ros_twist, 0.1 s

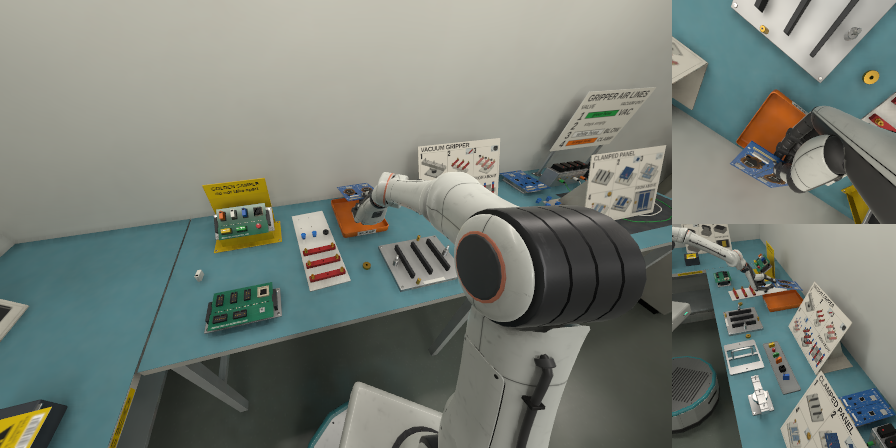R 744 299 150, 83 53 -21, -18 -11 -98, 0, tips 21 56 175, 33 73 177, 8 73 176, -14 61 79, -31 59 72. Base. Head 18 42. Camera 21 183 667, 70 23 -67, 31 -95 0

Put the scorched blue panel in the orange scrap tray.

twist: {linear: {x: 0.056, y: 0.029, z: -0.100}, angular: {x: -0.17, y: 0.23, z: 0.00}}
gripper: {position: 0.000}
thumb: {thumb_x: 0.000, thumb_y: 0.000, thumb_z: 0.000}
index: {index_x: 0.000, index_y: 0.000, index_z: 0.000}
middle: {middle_x: 0.000, middle_y: 0.000, middle_z: 0.000}
ring: {ring_x: 0.000, ring_y: 0.000, ring_z: 0.000}
little: {little_x: 0.000, little_y: 0.000, little_z: 0.000}
cmd_vel: {linear: {x: 0.000, y: 0.000}, angular: {z: 0.00}}
head: {pan: 0.00, tilt: 0.00}
